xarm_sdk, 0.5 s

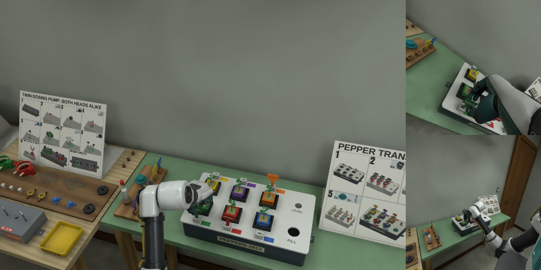R 497 -302 151, 7 -3 -100, 92 -38 8, 17, tips 15 30 124, 23 61 126, 6 62 126, -10 42 58, -22 42 53. Base. Camera -202 -389 997, 78 6 -63, 3 -100 -6
arm.set_servo_cartesian([496.6, -301.9, 151.5, 175.4, 0.3, 67.5])
arm.set_gripper_position(147)
arm.move_thumb(14.8, 30.1, 124.2)
arm.move_index(23.3, 61.3, 125.6)
arm.move_middle(6.0, 62.0, 125.7)
arm.move_ring(-10.2, 42.4, 58.1)
arm.move_little(-22.2, 41.6, 52.8)
base.move(0.0, 0.0, 0.0)

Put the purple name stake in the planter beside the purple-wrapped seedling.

arm.set_servo_cartesian([497.5, -298.5, 175.7, 175.5, 0.2, 69.0])
arm.set_gripper_position(148)
arm.move_thumb(14.8, 31.4, 124.2)
arm.move_index(23.4, 63.2, 125.2)
arm.move_middle(6.0, 63.1, 125.8)
arm.move_ring(-10.2, 39.2, 63.6)
arm.move_little(-21.2, 39.5, 58.6)
